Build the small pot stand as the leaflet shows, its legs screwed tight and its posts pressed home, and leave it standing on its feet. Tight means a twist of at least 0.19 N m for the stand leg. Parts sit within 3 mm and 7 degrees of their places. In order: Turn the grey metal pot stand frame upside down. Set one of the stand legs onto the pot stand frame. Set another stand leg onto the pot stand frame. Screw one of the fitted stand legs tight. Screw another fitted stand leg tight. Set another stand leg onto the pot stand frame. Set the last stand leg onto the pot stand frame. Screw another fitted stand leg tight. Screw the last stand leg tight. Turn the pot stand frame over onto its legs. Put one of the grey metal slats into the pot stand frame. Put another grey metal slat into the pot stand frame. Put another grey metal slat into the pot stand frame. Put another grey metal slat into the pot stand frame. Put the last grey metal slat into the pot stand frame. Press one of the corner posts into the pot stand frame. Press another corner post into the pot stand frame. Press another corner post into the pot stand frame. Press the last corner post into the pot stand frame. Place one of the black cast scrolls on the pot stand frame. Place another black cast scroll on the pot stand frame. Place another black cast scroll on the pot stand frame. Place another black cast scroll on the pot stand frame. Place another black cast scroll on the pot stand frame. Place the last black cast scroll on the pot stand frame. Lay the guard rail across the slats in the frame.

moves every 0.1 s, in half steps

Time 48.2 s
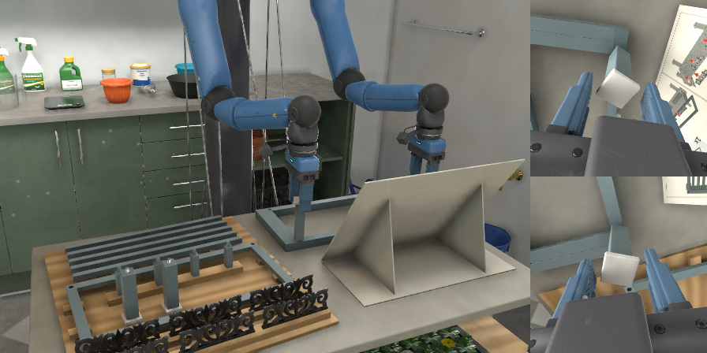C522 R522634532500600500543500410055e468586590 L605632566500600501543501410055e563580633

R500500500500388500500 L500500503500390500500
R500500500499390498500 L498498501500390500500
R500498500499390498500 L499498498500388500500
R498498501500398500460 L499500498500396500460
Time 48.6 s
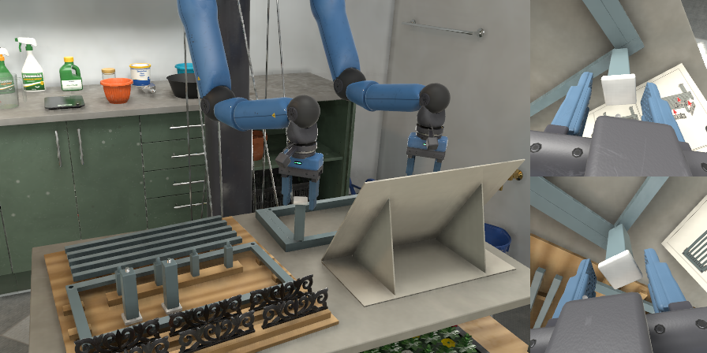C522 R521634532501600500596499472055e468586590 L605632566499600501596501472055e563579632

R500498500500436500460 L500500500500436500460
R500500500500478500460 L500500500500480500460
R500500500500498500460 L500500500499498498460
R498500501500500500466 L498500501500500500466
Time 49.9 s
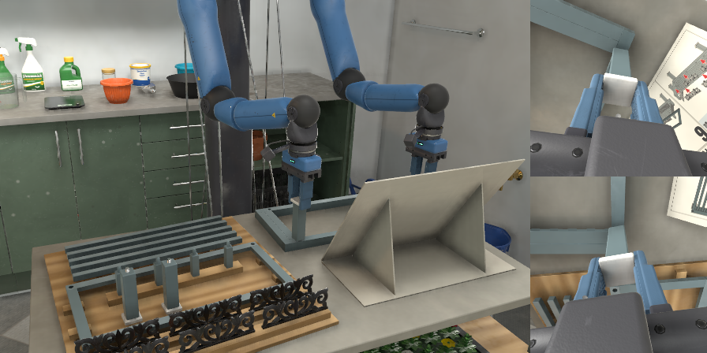C522 R521634532501600500546499411033e468586590 L605632566500600501545501411033e562580633

R500500500500610500500 L500500500500612500500
R502500499500612500500 L500500500500612500500
R502500499500612500500 L500500500500610500500
R499500498500612500500 L500500500500610500500
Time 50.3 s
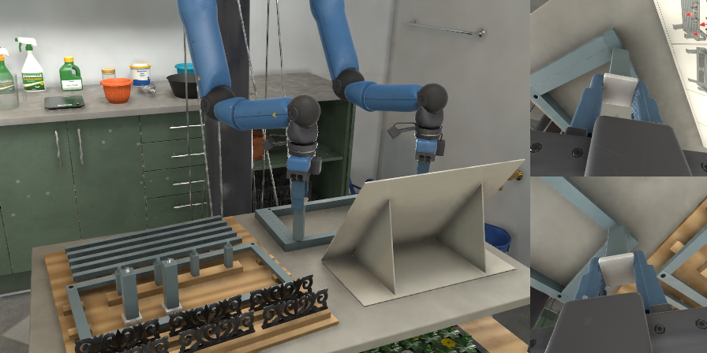C522 R522634532500600499463499407033e468586590 L605633566501600501462501407033e562580633

R499500498500612500500 L499500498500612500500
R500500497500610500500 L499500498500612500500
R500500497500610500500 L499498498500610500500
R500500497500612500500 L499498498500610500500
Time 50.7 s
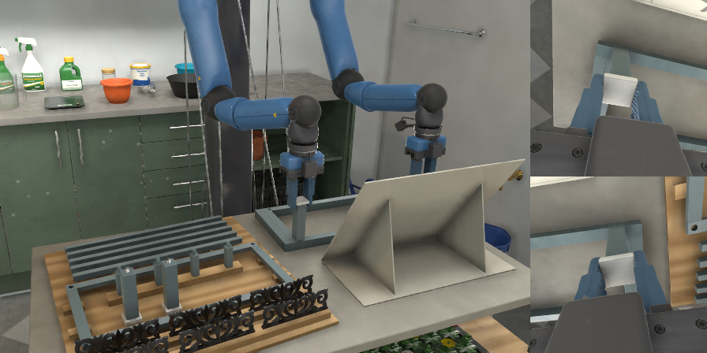C522 R522634532500600500406499467033e468586590 L605633566501600500405501468033e562580634

R500500497500612500500 L499500498500612500500
R500500497500612500500 L497500497500612500500
R497500497500610500500 L497500497500610500500
R497500497500610500500 L497500497500612500500
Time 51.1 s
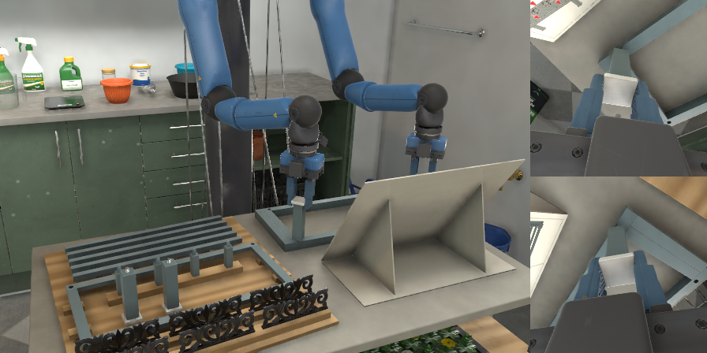C522 R522634532499600500409499541033e468586590 L605633566501600499409501541033e562580634

R499500498500612500500 L499500498500612500500
R499500498500612500500 L499500498500612500500
R499500498500612500500 L497500500500612500500
R499500498500604500522 L497500500500602500522
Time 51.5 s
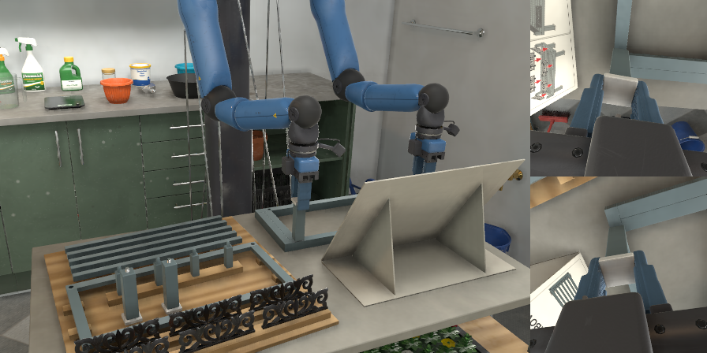C522 R522634532500600501482499598033e468586590 L605633566500600499482501598033e562580634

R497500500500562500500 L497500500500562500500
R497500500500520500500 L497500500500522500500
R500500500500504500500
hold
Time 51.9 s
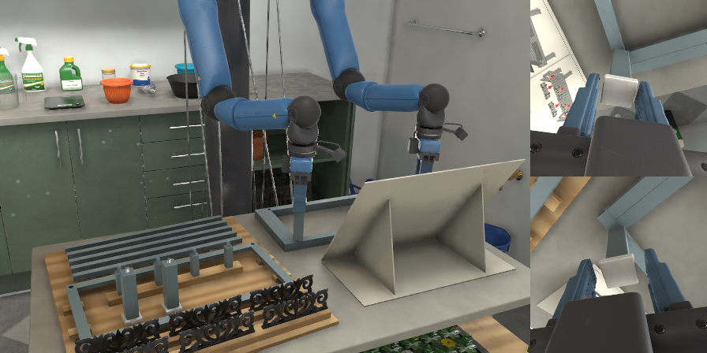C522 R521634532500600501510499599055e468586590 L605633565499600499511501599049e562580634

hold
R498500501500492500500 L500498500500492500500
R498500501500452500500 L501498502500452500500
R500498500500410500500 L501498502500410500500
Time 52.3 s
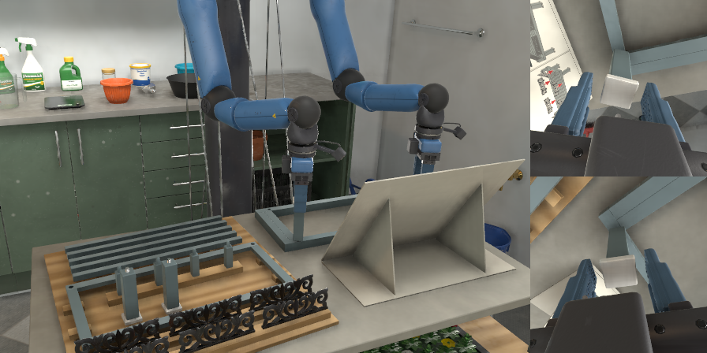C522 R521634532500600501502499600055e468586590 L604633565499600499503501600055e562580634

R500498500500392500500 L500500500500392500500
R500500500500388500500 L500500500500390500500
R500500500500388500500 L498500501500388500500
R500500500500390500500 L498498501500388500500
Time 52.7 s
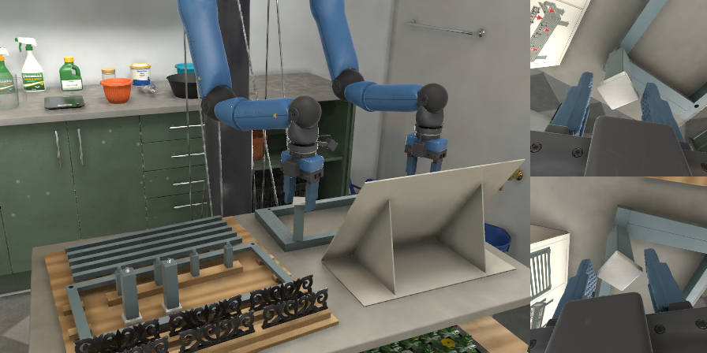C522 R522634532499600500421499562055e468586590 L605633566501600499422501562055e562580634

R500500500500390500500 L500498500500390500500
R500500500500388500500 L500500500500390500500
R500498500500388500500 L500500500500388500500
R498498501500390500500 L500500500500388500500
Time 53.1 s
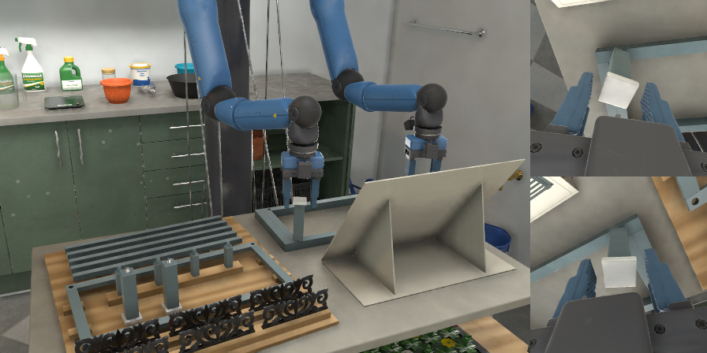C522 R522634531500600499402500481055e468586590 L605633566501600500402501481055e562580634

R498500501500390500500 L500498500500390500500
R500500500500390500500 L500498500500390500500
R500500500500390500500 L500500500500390500500
R500500500500388500500 L500500503500390500500
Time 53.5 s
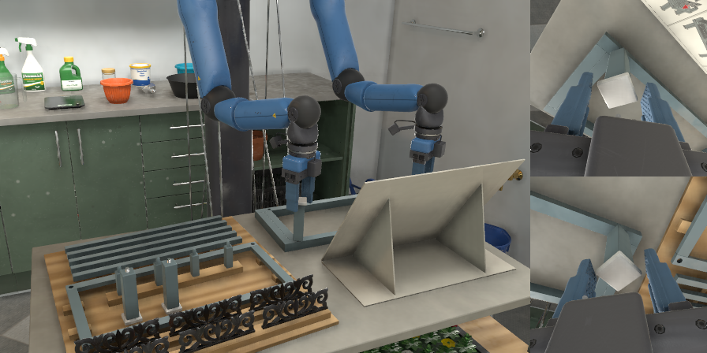C522 R522634532500600499450500414055e468586590 L605633566501600501449501414055e562580633

R498498501500388500500 L500500503500388500500
R498498501500388500500 L498500501498388501500
R500500500500390500500 L498498501498390501500
R500500500500390500500 L500498500500390500500
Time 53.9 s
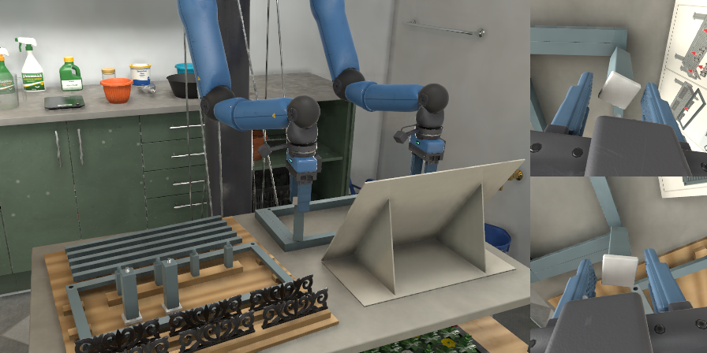C522 R521634532501600500533500405055e468586590 L605632566500600501532501405055e562580633

R500498500500388500500 L500500500500388500500
R500498500500388500500 L500500500500388500500
R500500500500390500500 L500500500500390500500
R500500500500398500460 L500500500500398500460
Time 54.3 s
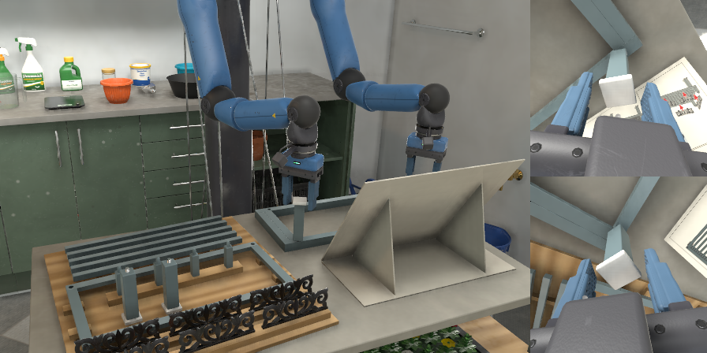C522 R521634532500600501593500463055e468586590 L605633566499600501593501462055e563580633

R500498500499436498460 L500500500500436500460
R500498503499478498460 L500500500500478500460
R498500501
R500500500500500500460 L498498501500500500460
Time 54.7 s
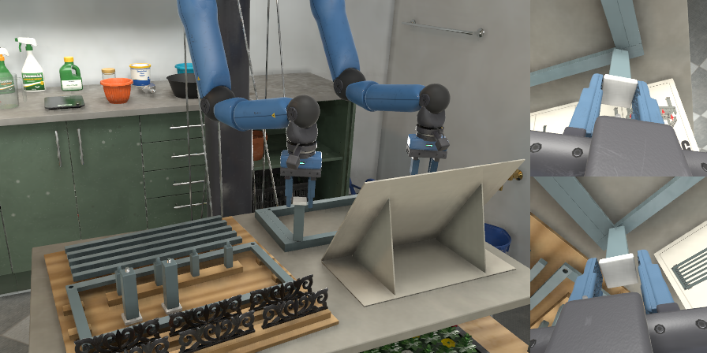C522 R521634532501600500600499491034e468586590 L605633566499600500600501490034e563580633

R500500500500502500466
hold
hold
hold
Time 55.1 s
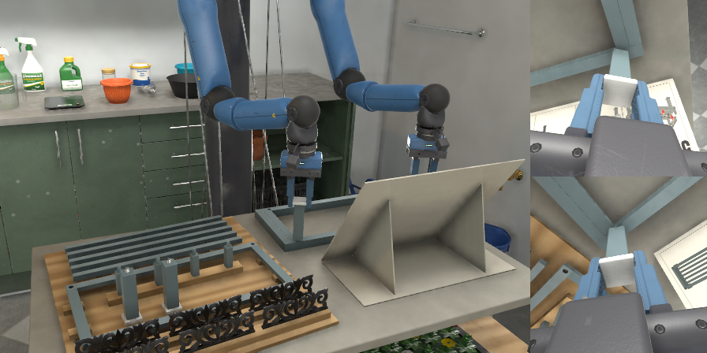C522 R521634532501600500600499490033e468586590 L605633566499600500600501490033e563580633

R500500500500546500500 L498498501500548500500
R500500500500594500500 L498498501500596500500
R500500500500610500500 L498498501500610500500
R500500500501612502500 L498498501500612500500
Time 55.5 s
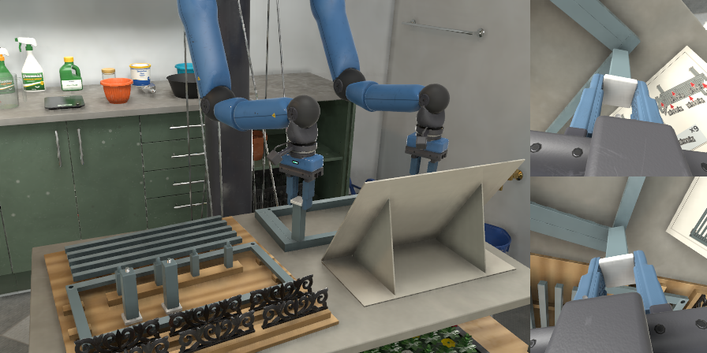C522 R522634532501600500571499430033e468586591 L605633566499600501571501430033e563580633

R500502500500612500500 L498498501500612500500
R500502500500610500500 L498498501500612500500
R501502502500610500500 L498498501500612500500
R501502502500612500500 L498498501500612500500
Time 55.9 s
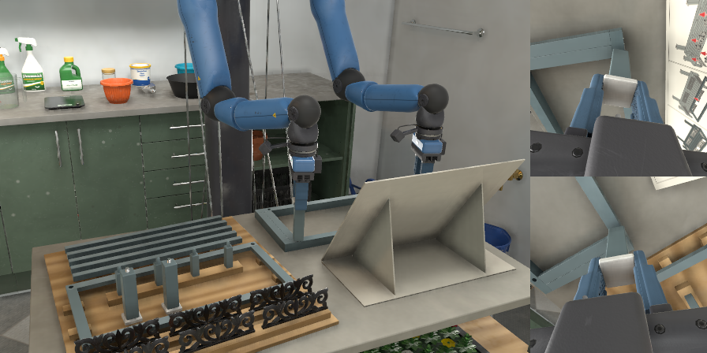C522 R522634532500600499494499400033e468586591 L605633566500600501493501400033e562580633

R500502500502612499500 L498498501500610500500
R500502500502610499500 L498498501500610500500
R500502500500610500500 L498498501500612500500
R502502499500612500500 L498498501500612500500
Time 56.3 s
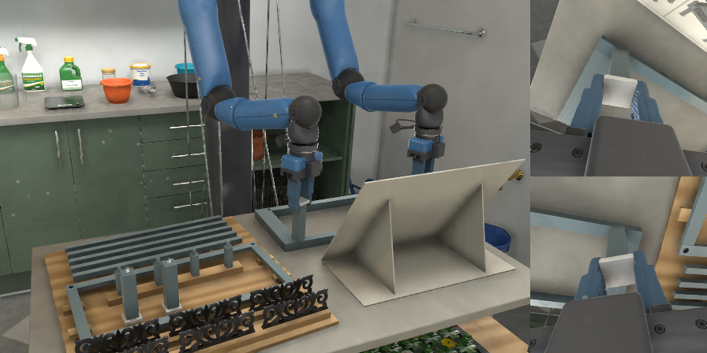C522 R522634532500600499428499431033e468586590 L605633566501600500427501431033e562580633

R502502499502612499500 L498498501500612500500
R502502499500612500500 L500498500500612500500
R502502499500612500500 L500498500500610500500
R500502500499610498500 L500500500500610500500
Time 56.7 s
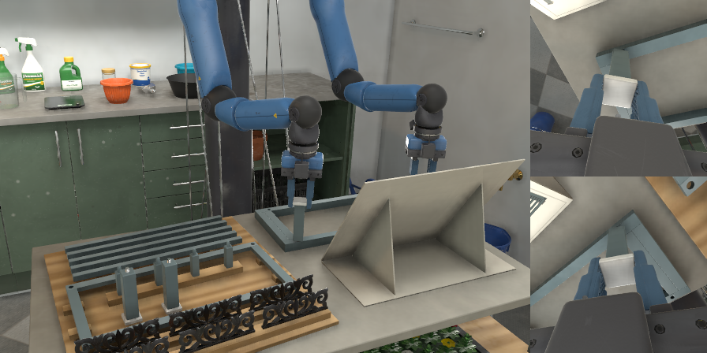C522 R522634532499600500402499521033e468586590 L605633566501600499402501520033e562580634

R502502499499610498500 L500500500500612500500
R502502499500612500500 L500498500500612500500
R502502499499612498500 L500498500500610500500
R500502500499610498500 L499498498500610500500
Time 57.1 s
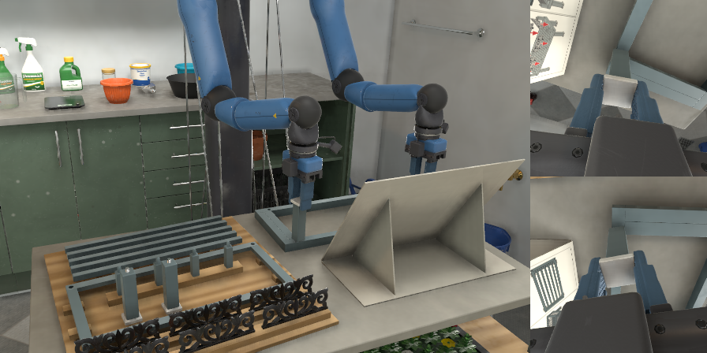C522 R522634532499600501451499587033e468586590 L605633566500600499451501587033e562580634

R499502498500610500500 L500498497500612500500
R499502498500604500522 L502498499500604500522
R499502498500564500500 L502498499500564500500
R499502498500522500500 L502498499500522500500
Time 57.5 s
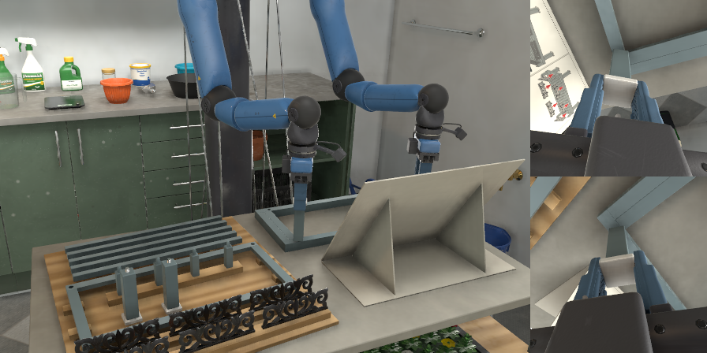C522 R521634531500600501509499600040e468586590 L604633566499600499510501599033e562580634

hold
R500500500
hold
hold
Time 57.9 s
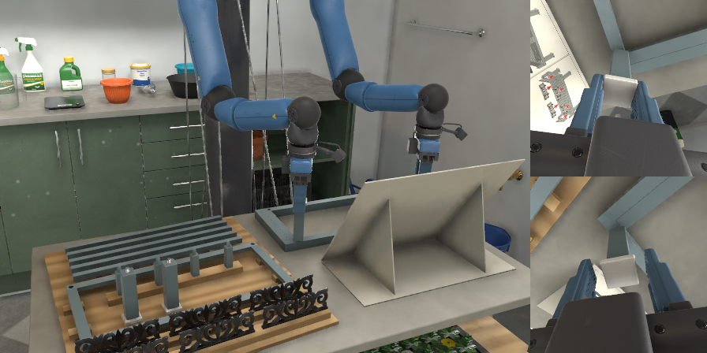C522 R521634531500600501510499600055e468586590 L604633566499600499511501599035e562580634

hold
hold
hold
R500500500500492500500 L498500501500492500500
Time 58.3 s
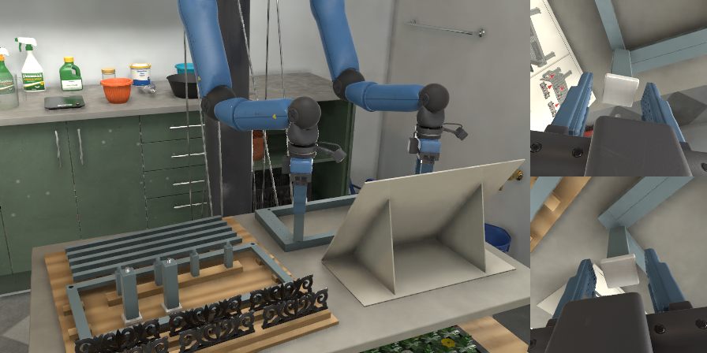C522 R521634531500600501509499600055e468586590 L605633566499600499510501600055e562580634

R500498500500452500500 L498500501500452500500
R500498500500410500500 L498500501500410500500
R498500501500392500500 L500500500500392500500
R498500501500390500500 L500500500500390500500
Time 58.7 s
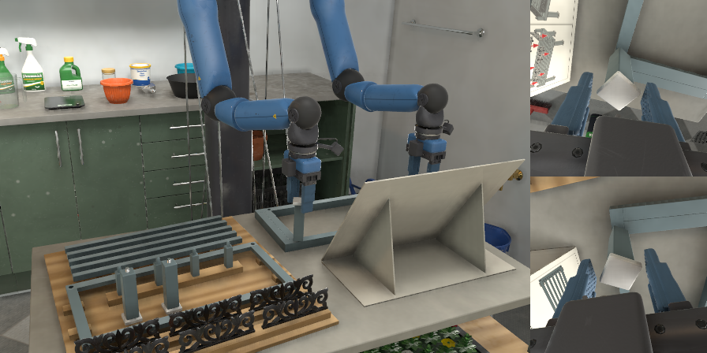C522 R521634531499600501445499583055e468586590 L605633566500600499445501584055e562580634

R500500503499390498500 L500500500500388500500
R500500503500390500500 L500500500500388500500
R498500501500388500500 L498498501500390500500
R500498500500388500500 L498498501500390500500
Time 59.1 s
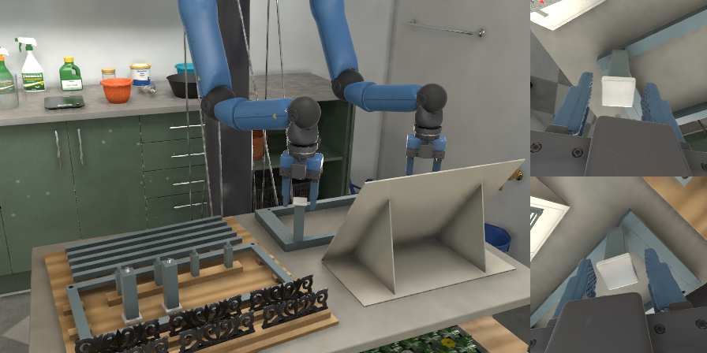C522 R521635532500600500401500513055e468586590 L605633566501600499401501514055e562580634

R500498500500390500500 L500500500500388500500
R500498500500390500500 L500500500500388500500
R500500500500388500500 L500500500500390500500
R500500500500388500500 L500500500500390500500
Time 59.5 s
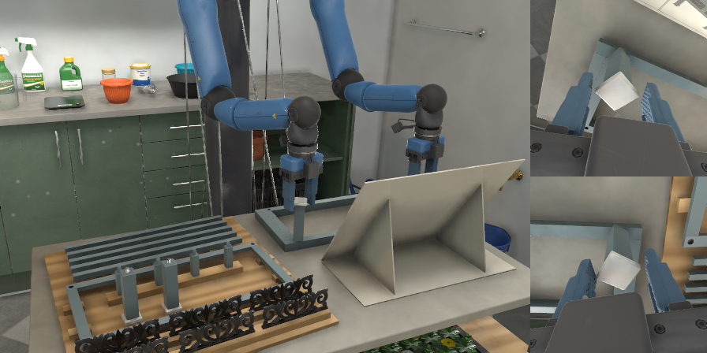C522 R522634532500600500425500433055e468586590 L605633566501600501425502434055e562580633

R500500500500390500500 L498500501500390500500
R500498500500390500500 L498500501500390500500
R498498501500388500500 L498500501498388501500
R500498500500388500500 L498498501498388501500
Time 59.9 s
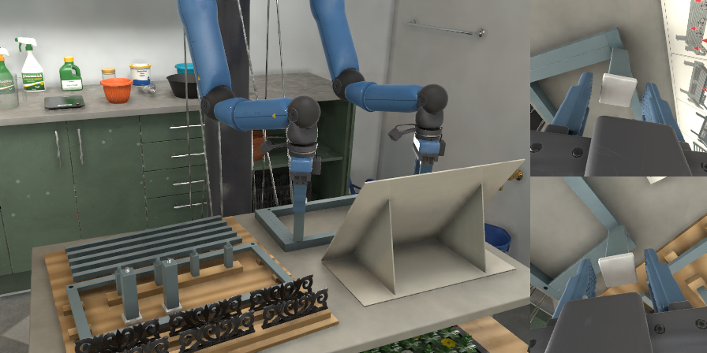C522 R521634532500600500502500400055e468586590 L605633566500600501501501400055e562580633

R501500502500390500500 L498498501500388500500
R501500502500390500500 L500498500500390500500
R500500500500388500500 L500500500500390500500
R500500500500390500500 L500500500500390500500
